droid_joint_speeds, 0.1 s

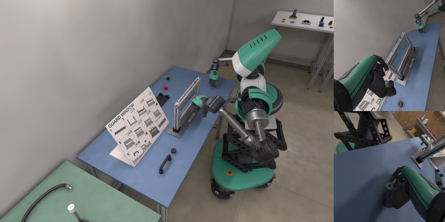R joints 123 112 -117 118 116 -83 -92, 312 -382 757, 0 0 -100, -10 99 0, 21, tips 16 22 107, 17 73 108, 6 44 74, -10 40 66, -21 39 59. L joints 137 104 -80 113 135 -88 -34, 371 352 1072, 14 -22 -96, -51 82 -26, 20, tips 16 -22 107, 17 -71 108, 6 -44 74, -10 -40 66, -21 -39 60. Torso joints 134. Base. Camera 330 1205 1791, 19 -73 -65, -97 -25 -1

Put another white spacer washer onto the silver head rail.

[-0.01, -0.02, -0.02, -0.03, 0.00, 0.03, -0.02, 0.78, 0.000, 0.000, 0.000, 0.000, 0.000, 0.000, 0.000, 0.000, 0.000, 0.000, 0.000, 0.000, 0.000, 0.000, 0.000, 0.00, -0.01, 0.00, 0.00, -0.01, 0.01, 0.01, 0.79, 0.000, 0.000, 0.000, 0.000, 0.000, 0.000, 0.000, 0.000, 0.000, 0.000, 0.000, 0.000, 0.000, 0.000, 0.000, 0.000, 0.000, 0.000, 0.00]
